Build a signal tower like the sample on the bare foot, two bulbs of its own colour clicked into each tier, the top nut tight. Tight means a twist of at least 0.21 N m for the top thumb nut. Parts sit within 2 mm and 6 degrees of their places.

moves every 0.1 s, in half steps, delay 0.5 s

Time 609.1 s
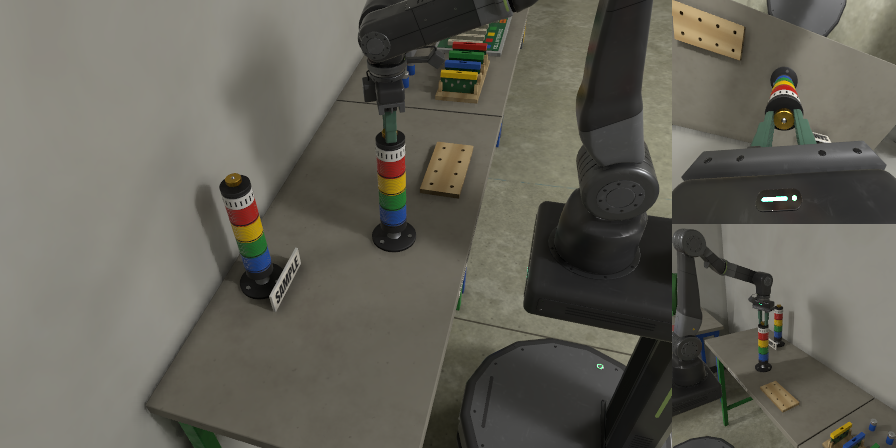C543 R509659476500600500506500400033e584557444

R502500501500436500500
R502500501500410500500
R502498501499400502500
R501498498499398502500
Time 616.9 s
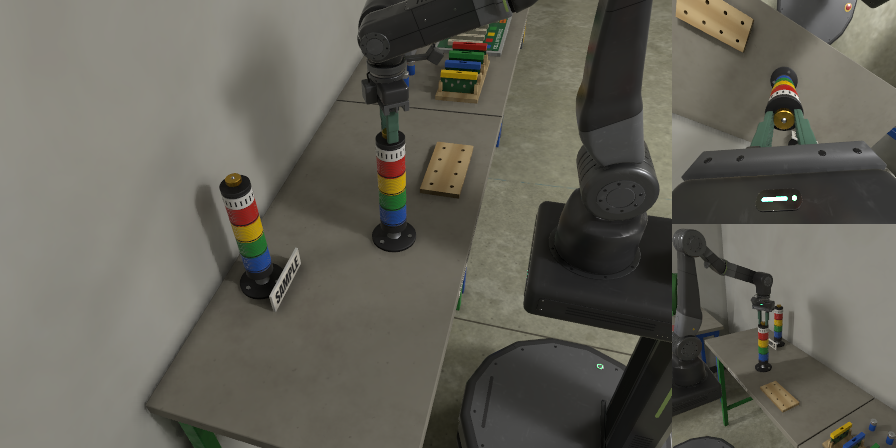C543 R509659476500600500513500401029e583557444

hold
hold
hold
hold
R500500500500500500514
R500500500500500500512
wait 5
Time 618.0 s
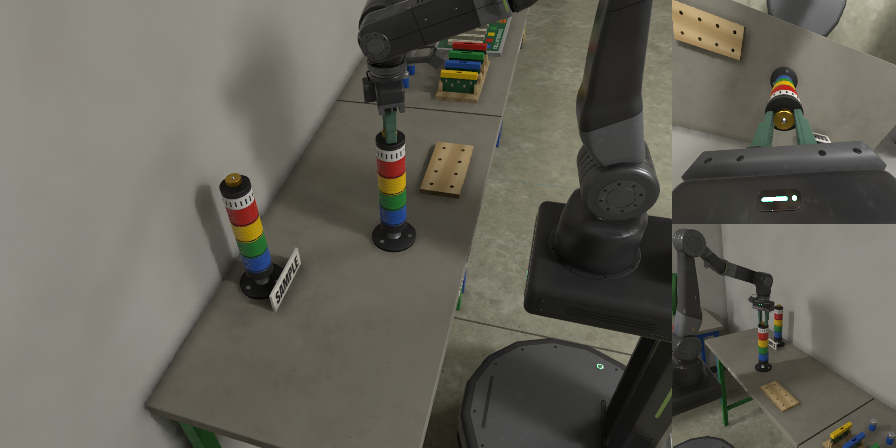C543 R509659476500600500506500400028e583557444

hold
hold
hold
hold
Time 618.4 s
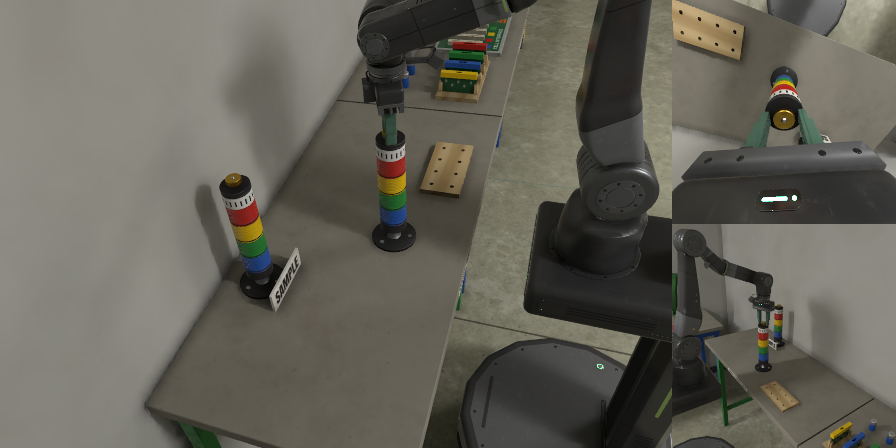C543 R508660476500600500506500400040e583557444

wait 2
R503498499500484500500
R503498499500466500500
R503500499500440500500
R500500500500416500500
R500500500500406500500
R502500501499404502500
R502500501499404502500
R502498501500406500500
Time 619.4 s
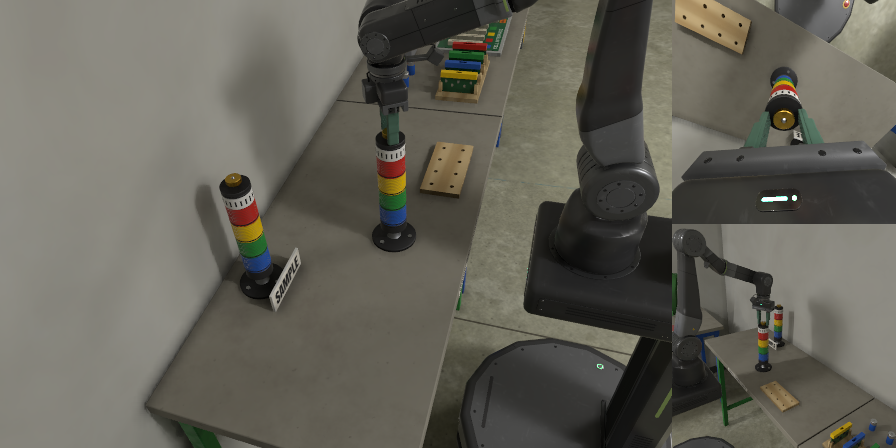C543 R509660476500600500532500405040e583557444

R501498498500406500500
R501500498500408500500
R502500501500430500500
R502500501500456500500
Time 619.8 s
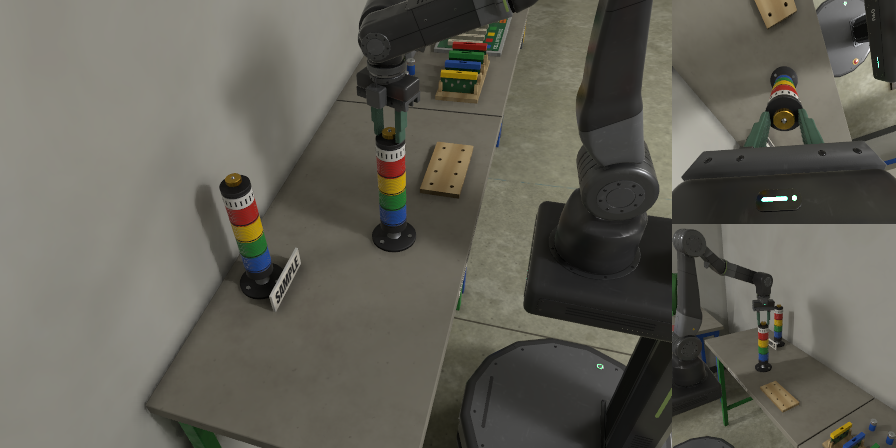C543 R508660476500600500587500451040e584557444

R500498500500478500500
hold
hold
R503500499
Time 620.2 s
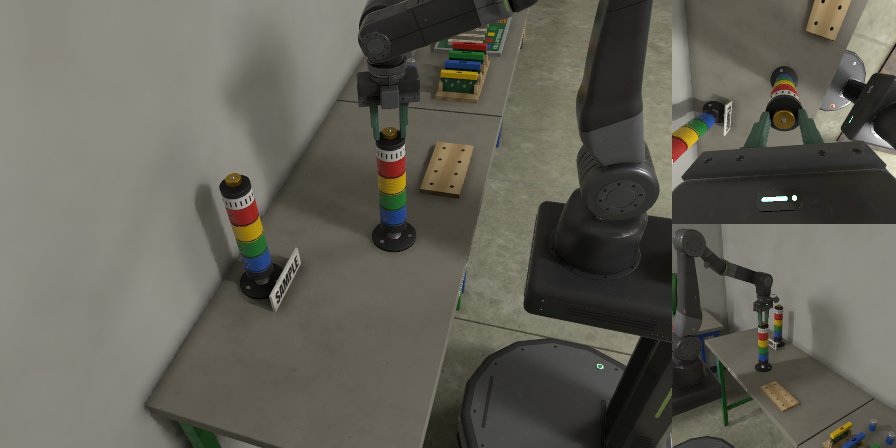C543 R508660476500600500599500514040e583557444

hold
hold
hold
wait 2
R500500500500500500460
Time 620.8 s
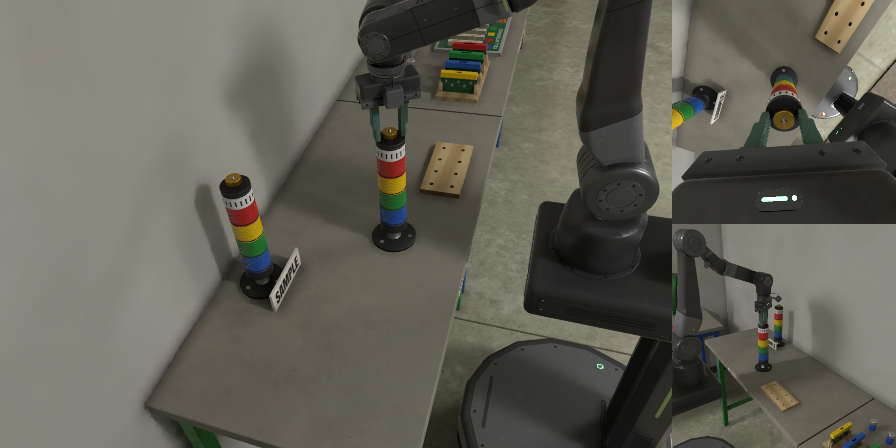C543 R508660476500600500597500523040e583557444

hold
hold
hold
hold
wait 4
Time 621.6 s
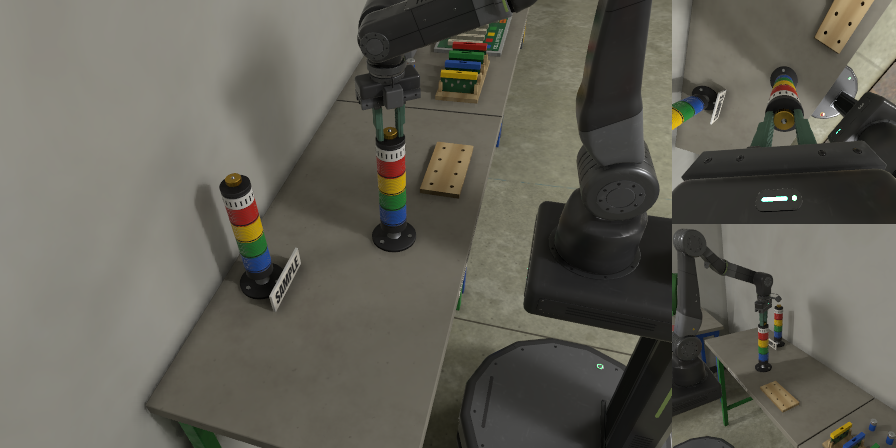C543 R508660476500600500597500523028e583557444

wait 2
R502498501500502500500
R502498501500506500500
R503498499500512500500
R503498499500516500500
R503498499500516500500
R502498501500516500500
R502498501500514500500
R502500501500510500500
R503500499500506500500
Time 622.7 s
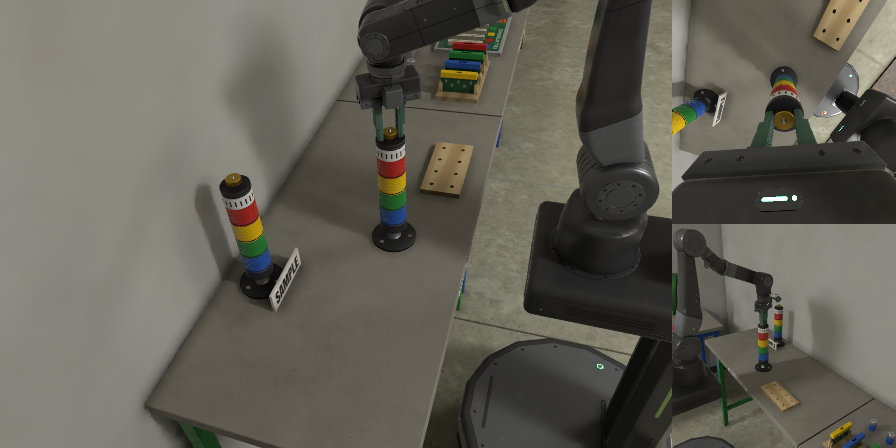C543 R508660476500600500599500517028e583557444

hold
hold
hold
hold
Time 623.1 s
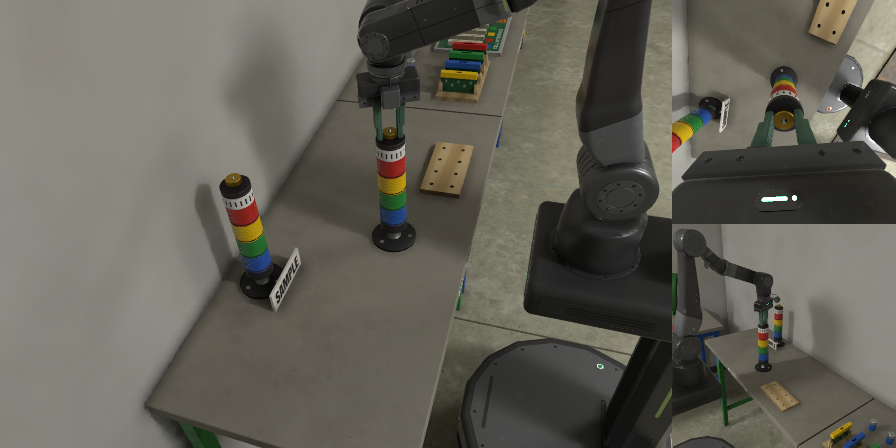C543 R508660476500600499600500507028e583557444

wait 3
R503500499500508500500
R503498499500514500500
R503498499500520500500
R502498501500526500500
R502498501500528500500
R502498501500526500500
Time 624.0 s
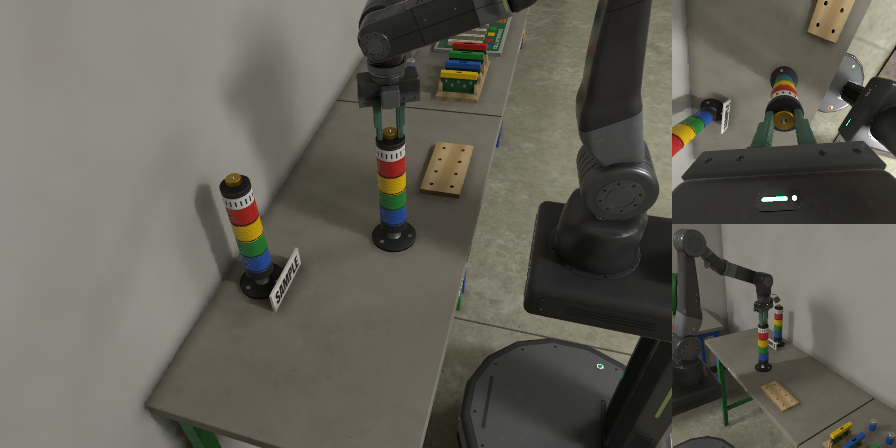C543 R508660476500600500600500504028e583557444

R502500501500526500500
R500500500500528500500
R501500498500530500500
R501500498502528501500
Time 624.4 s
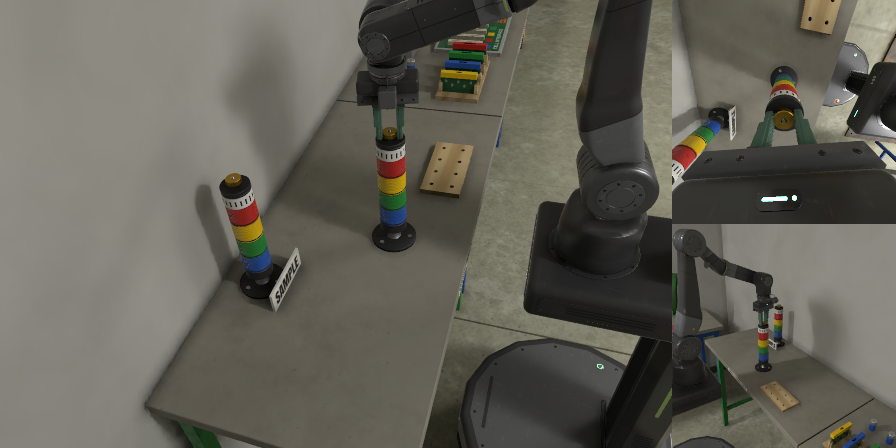C543 R508660476500600499599500484028e583557444

R500500500502522501500
R502498501500516500500
R502498501500510500500
hold
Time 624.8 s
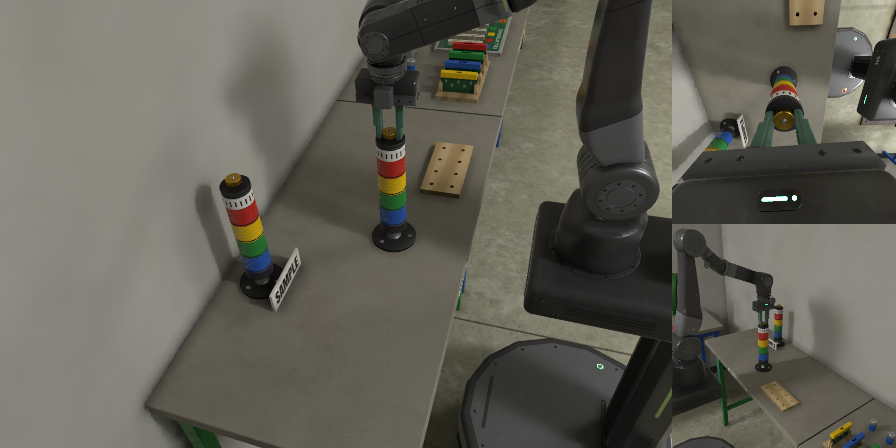C543 R508660476500600499594500467029e583557444

R502498501500502500500
hold
hold
hold
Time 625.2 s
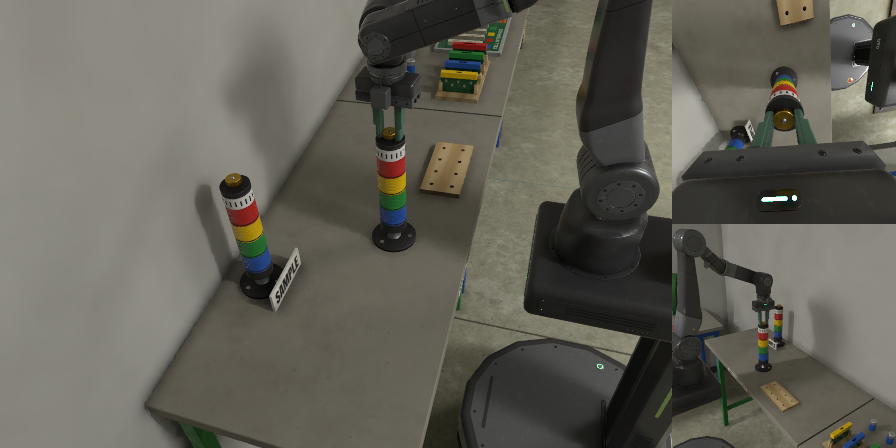C543 R508660476500600500590500456028e583557444

hold
hold
hold
R500498500500500500522
hold
hold
hold
R503500499
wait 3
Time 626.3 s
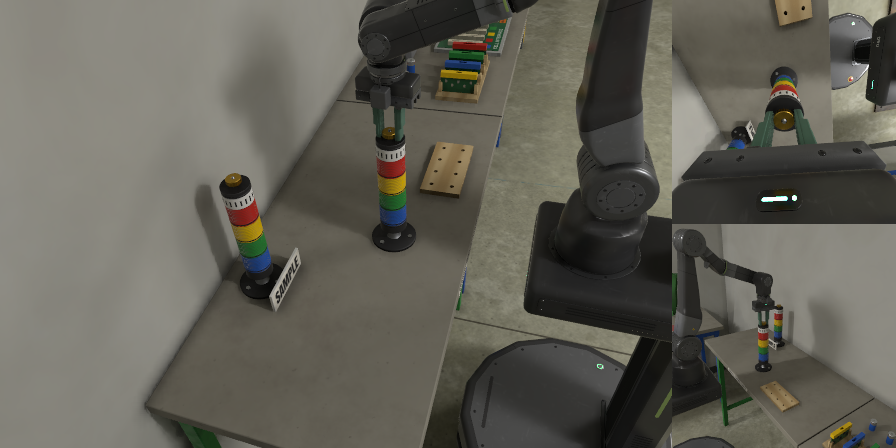C543 R508660476500600500590500456042e583557444

R501490498500500500505
R501480498
R503464499
R504448500500500500507
R509436500
R512430497500500500503
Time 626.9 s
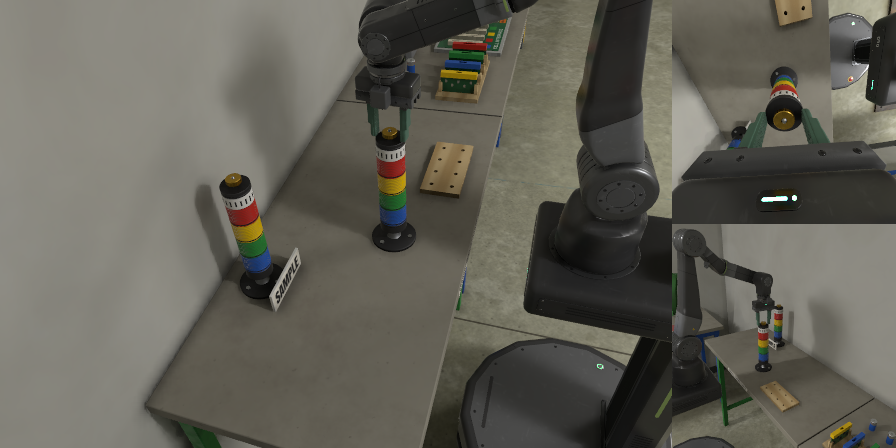C543 R508659476500600500590500455050e584557444

R520434494
R533442490
R546452485
R557460479500500500505
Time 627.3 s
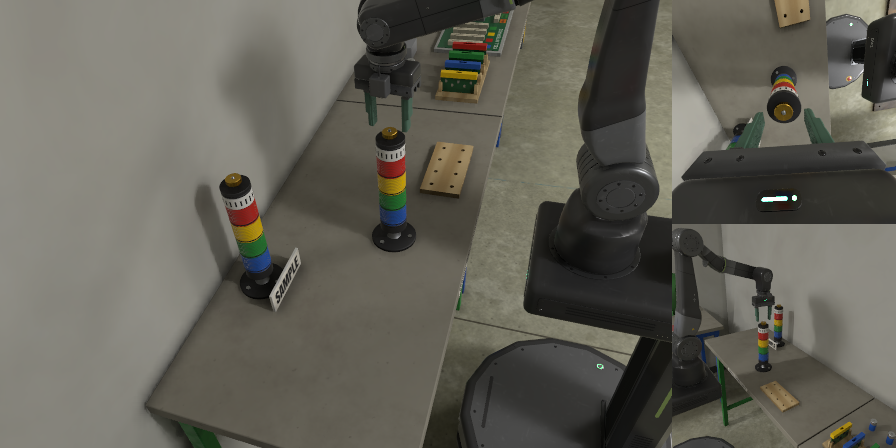C543 R509650476500600500590500456057e589556443

R562470477
R563478480
R561486481
R553490484498500499505
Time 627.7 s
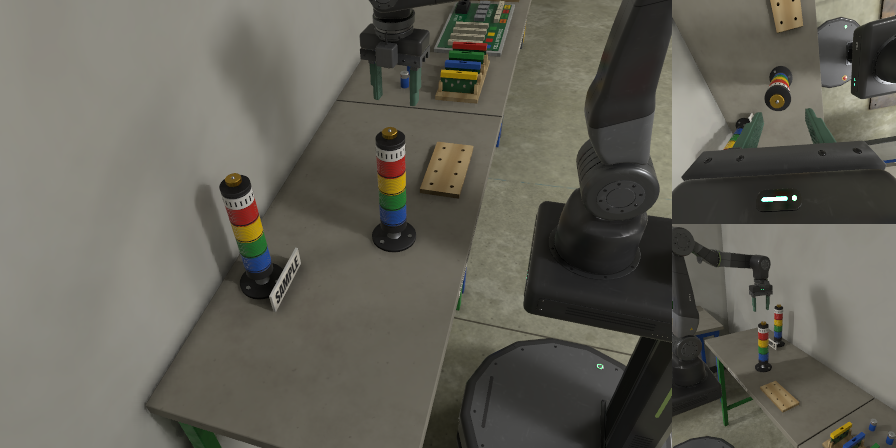C543 R514636475500600500590500456060e600555440

R538494488
R523498492
R511500496
hold
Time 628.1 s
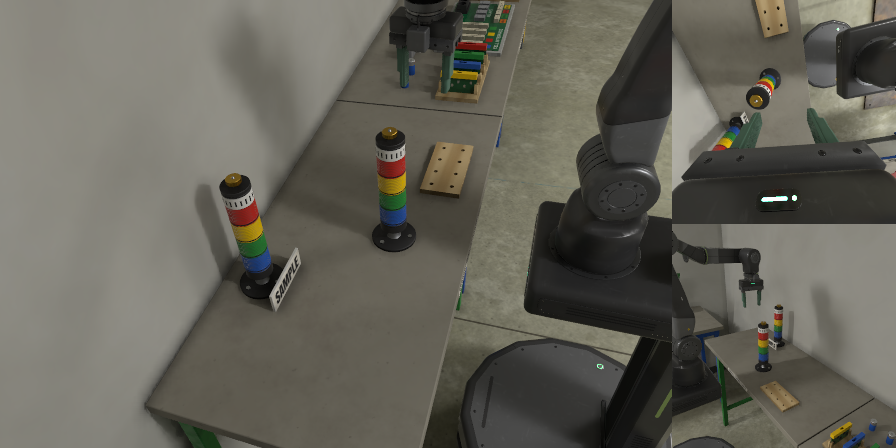C543 R528630470499600500590501455065e615556437

hold
hold
hold
hold
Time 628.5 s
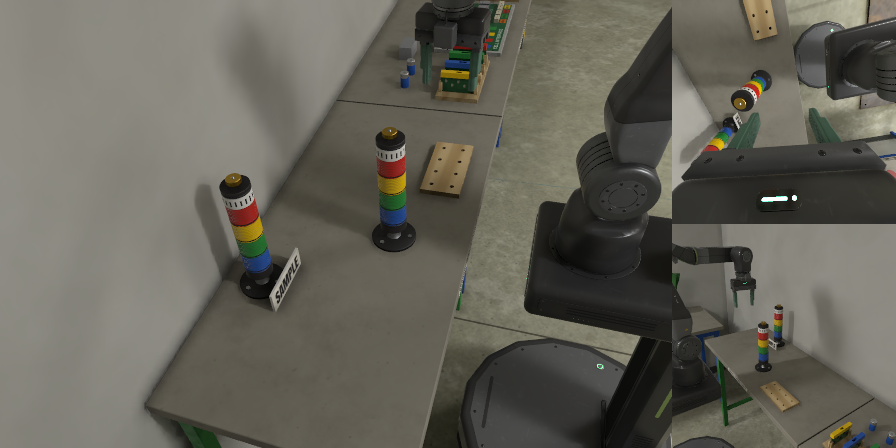C543 R535629467499600500590500456070e622557436

R497500501
hold
hold
hold
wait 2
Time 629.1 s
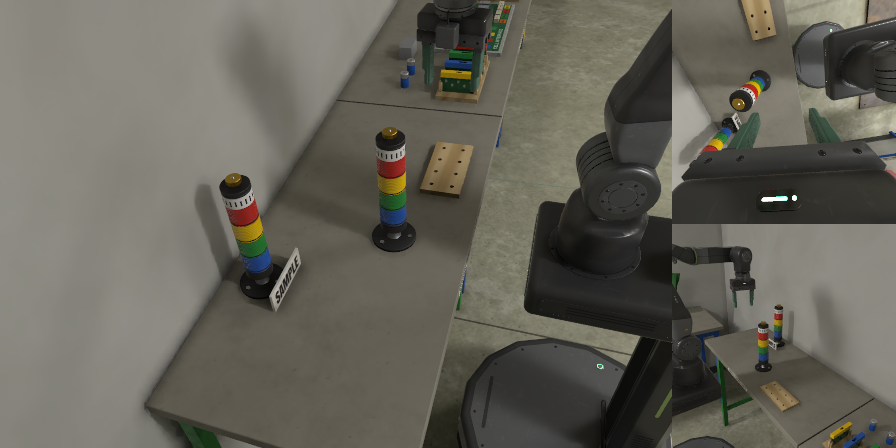C543 R535629467500600499590500456070e621557437

hold
hold
hold
hold
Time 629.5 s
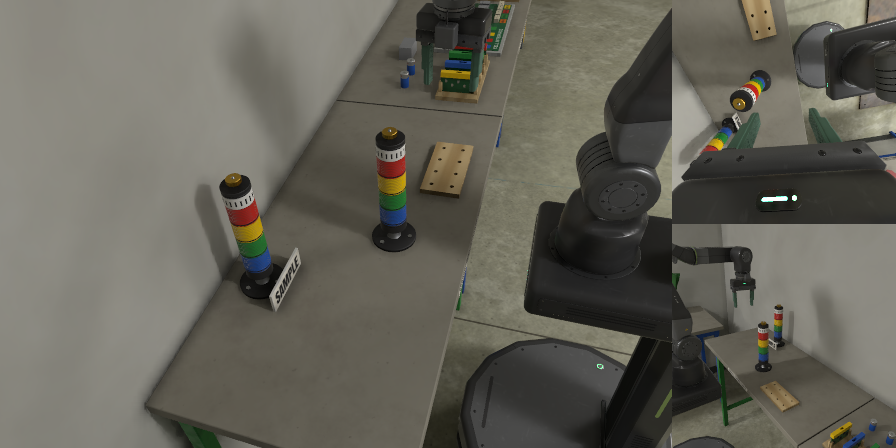C543 R535629467500600499590500455070e621557437

hold
hold
hold
hold
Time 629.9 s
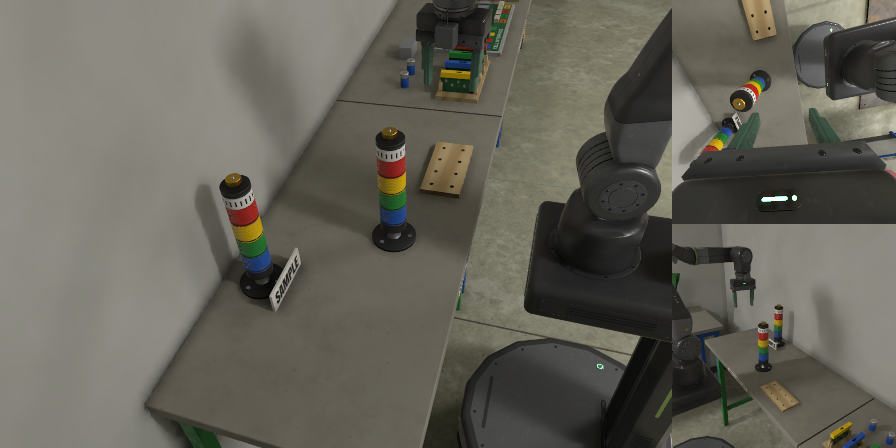C543 R535629467500600499590500456070e621557437

done
